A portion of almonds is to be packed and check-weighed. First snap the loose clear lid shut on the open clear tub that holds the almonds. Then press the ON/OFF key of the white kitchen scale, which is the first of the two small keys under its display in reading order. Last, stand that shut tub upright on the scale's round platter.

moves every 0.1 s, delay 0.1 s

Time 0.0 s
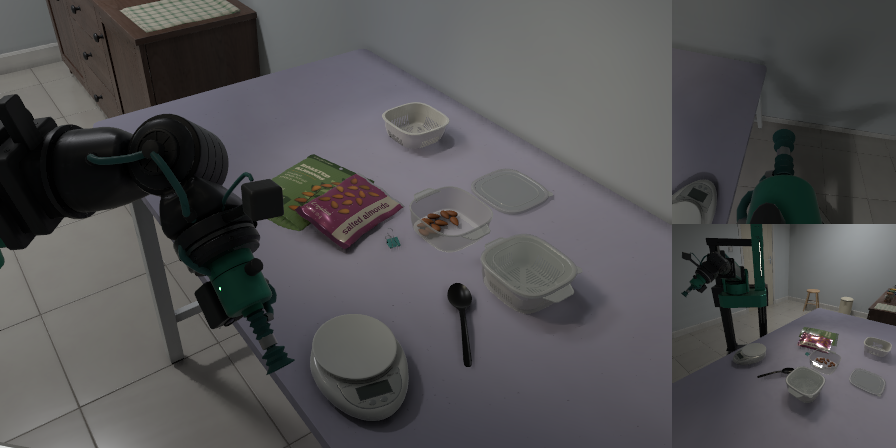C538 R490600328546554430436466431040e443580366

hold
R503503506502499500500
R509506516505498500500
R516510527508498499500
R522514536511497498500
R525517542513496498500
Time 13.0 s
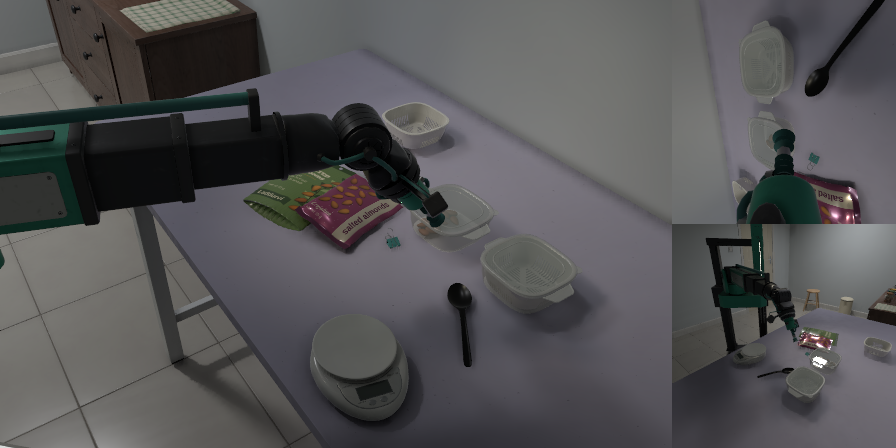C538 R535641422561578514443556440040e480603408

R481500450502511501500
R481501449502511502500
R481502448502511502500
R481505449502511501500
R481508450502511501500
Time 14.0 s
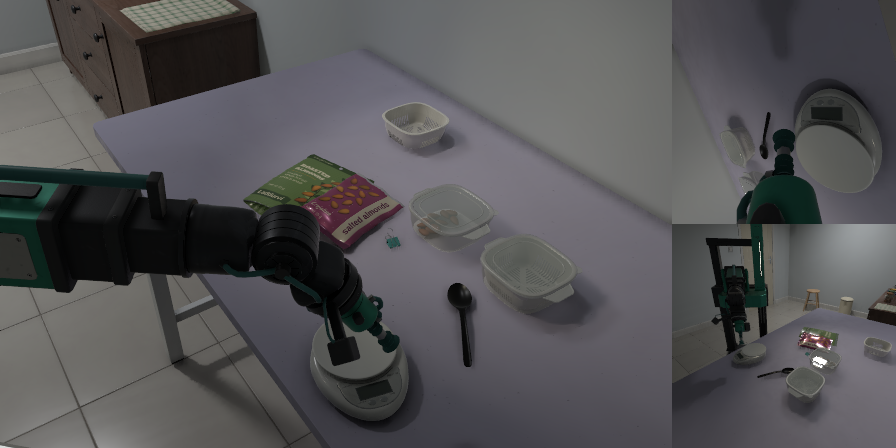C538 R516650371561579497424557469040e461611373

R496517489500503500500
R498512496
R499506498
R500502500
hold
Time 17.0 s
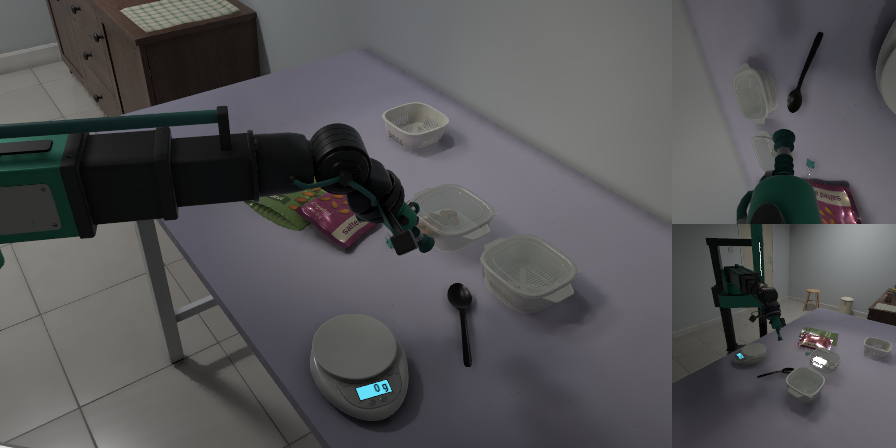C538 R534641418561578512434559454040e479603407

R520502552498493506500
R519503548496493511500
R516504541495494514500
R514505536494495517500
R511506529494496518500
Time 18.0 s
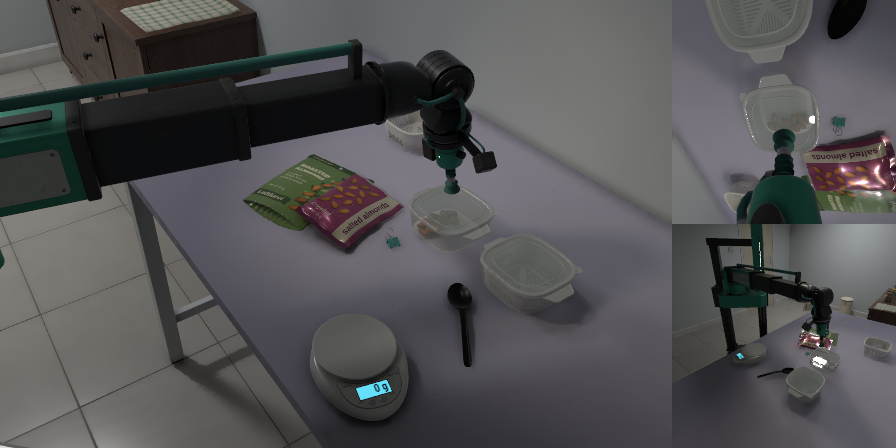C538 R547646453515599505424515436040e514598441

R504511511497498511500
R503511507498499507500
R501509503499500504500
R500505501
hold
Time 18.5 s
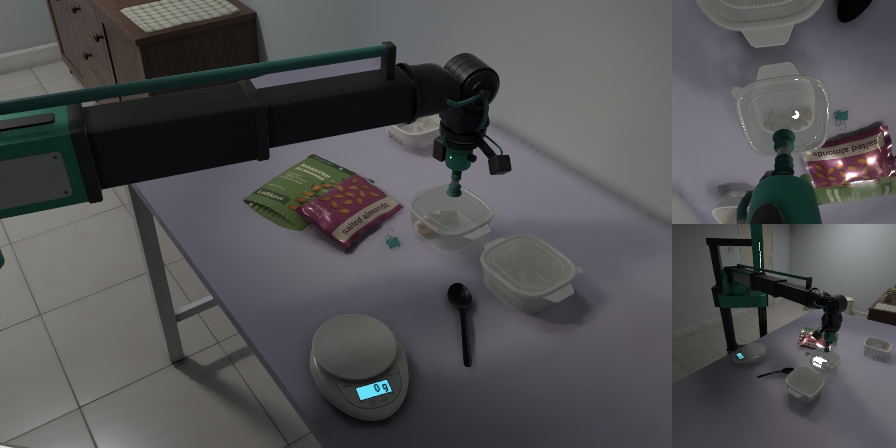C538 R548651457500600500424500435040e525603448

R500501500
hold
hold
R500508500
R500515500500500500460
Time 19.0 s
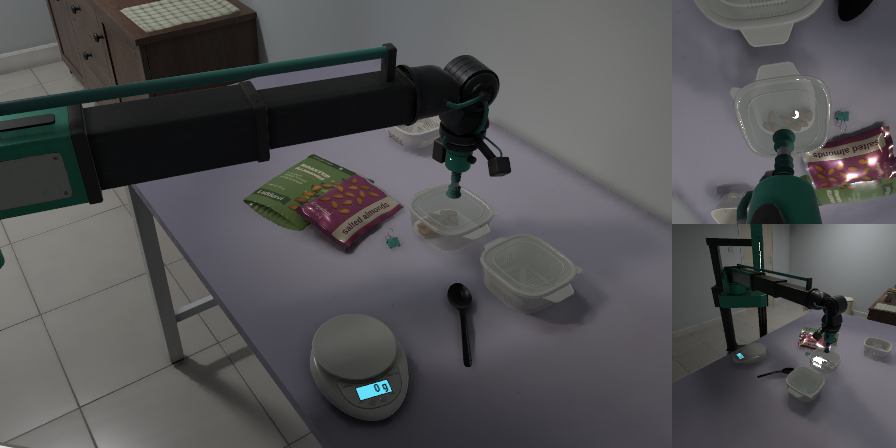C538 R548653457500600500424500435040e525604448

R500516500
R500512500
R500509500
R500507500
hold
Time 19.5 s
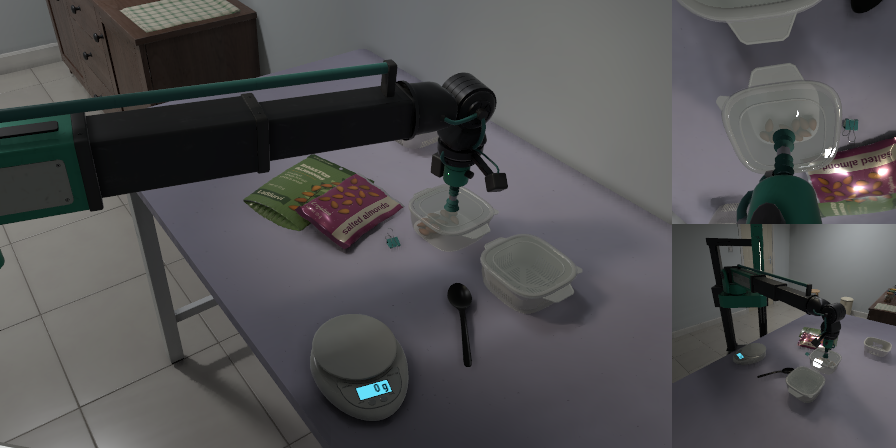C538 R548659457500600500424500435000e525609448

hold
hold
R500495500
R499486499
R497471496
R495462493
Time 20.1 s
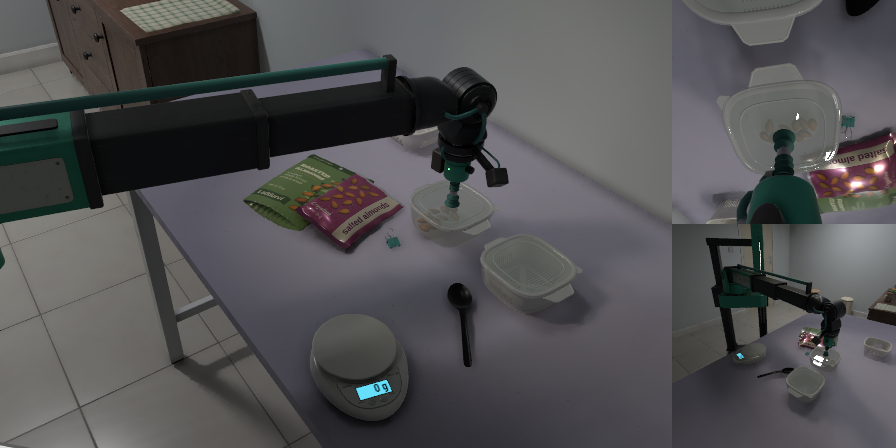C538 R548655457500600500424500435000e525607448

R495467491
R495477491
R497488495
hold
hold
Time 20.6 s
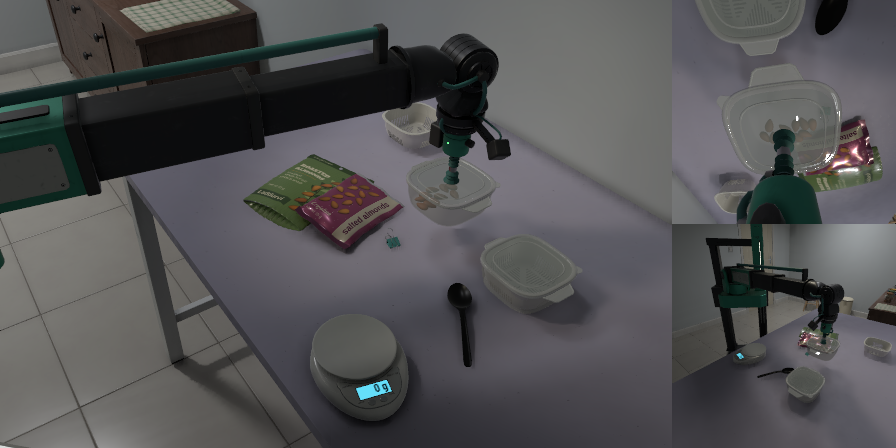C538 R546642453500600500424500435000e522595445

hold
hold
R494497489
R487494478
R480491466
R476491460
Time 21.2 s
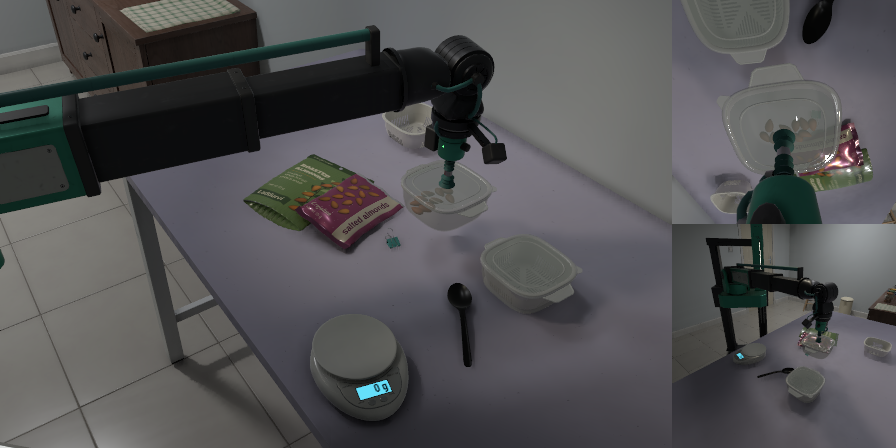C538 R541640445500600500424500435000e518593437

R472493454
R471494451
R471497451
R471499451
R471501451
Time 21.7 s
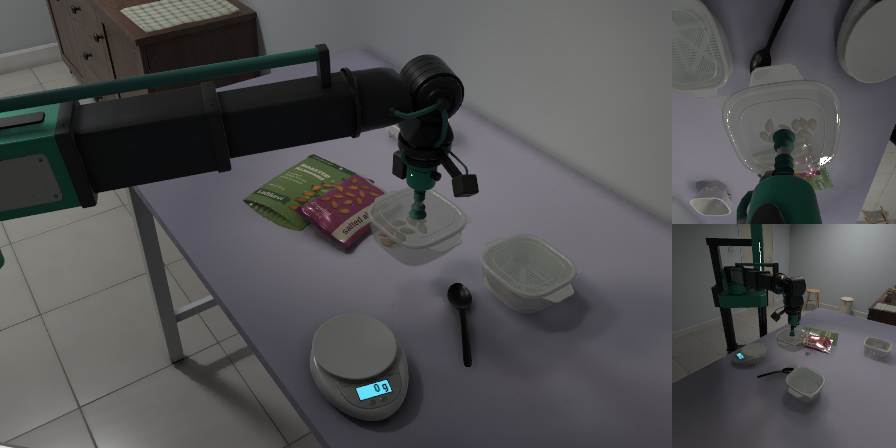C538 R526638420500600500424501435000e502591415

R471502452
R471504453
R471506452
R475508458
R478510463
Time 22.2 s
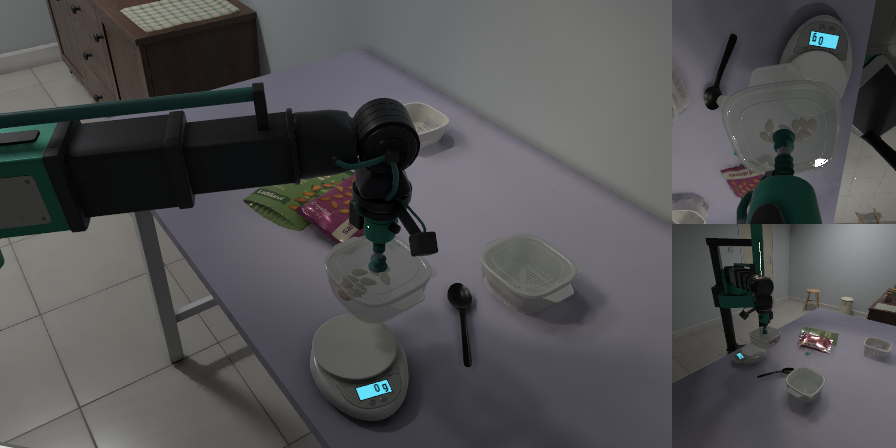C538 R512640396500600501424501435000e487593393

R484511473
R490512483
R496509493
R499506498
hold
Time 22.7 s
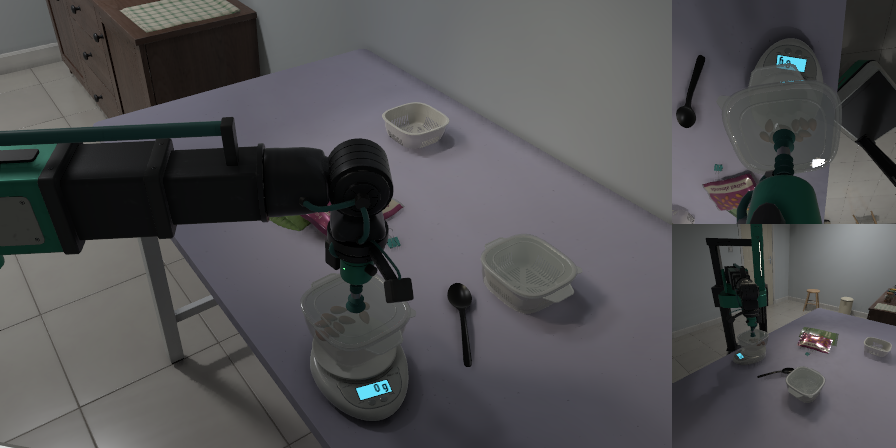C538 R507645388500600500424500435000e482598387

hold
hold
R500507500
R500514500
R501514500
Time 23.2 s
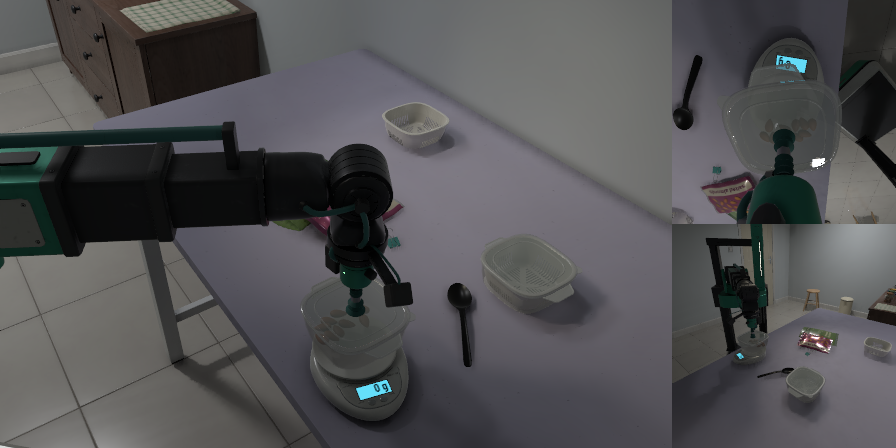C538 R507648388500600500424500435000e482600387

R501509500500500500530
R500505500
hold
hold
hold
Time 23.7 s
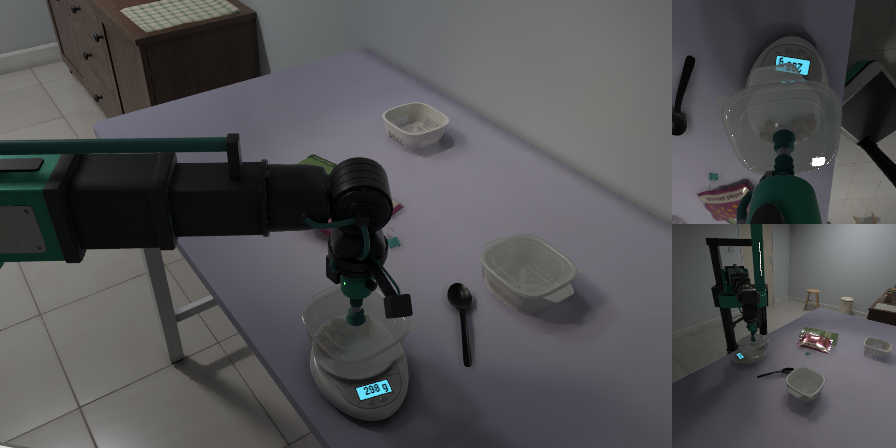C538 R507651388500600500424500435040e482602387

hold
hold
hold
R500497500
R500493500
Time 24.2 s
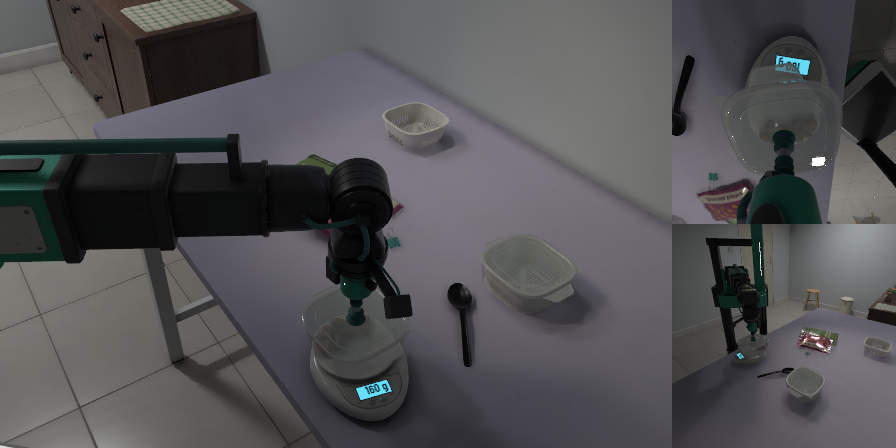C538 R507650388500600500424500435040e482602387

R499485500500500498500
R497478500500500496500
R495471499500500491500
R492468499501500486500
R490469499501499483500
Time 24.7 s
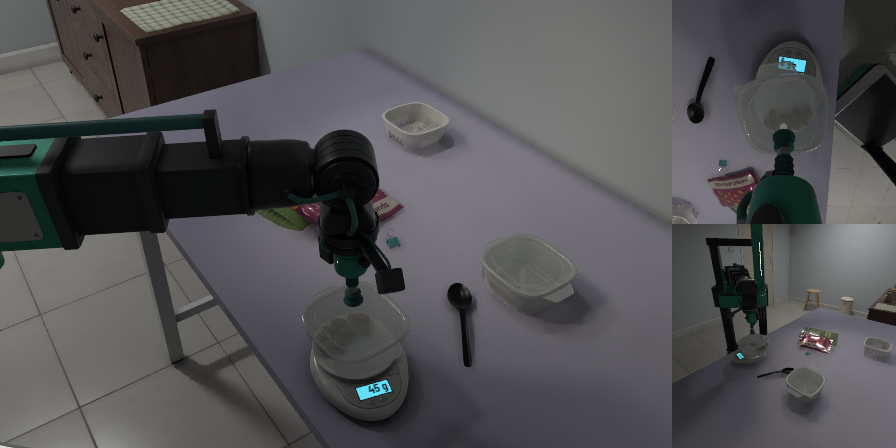C538 R505638388512599501425510435040e474592386

R489473500501500482500
R490477500501500482500
R490481500501500482500
R492485499500500485500
R493489499500500488500
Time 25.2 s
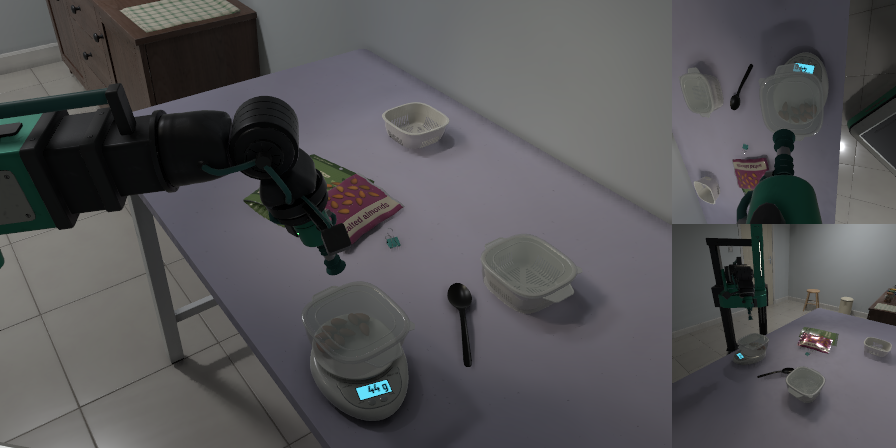C538 R500627387542591502432533435040e455586385

R495492500501500491500
R497495500501500494500
hold
hold
hold
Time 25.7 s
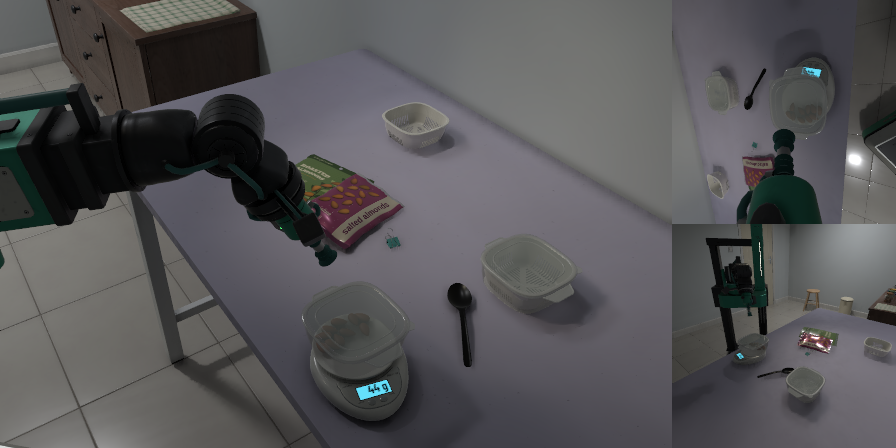C538 R499625387550586503435540435040e450586385

hold
hold
hold
hold
hold
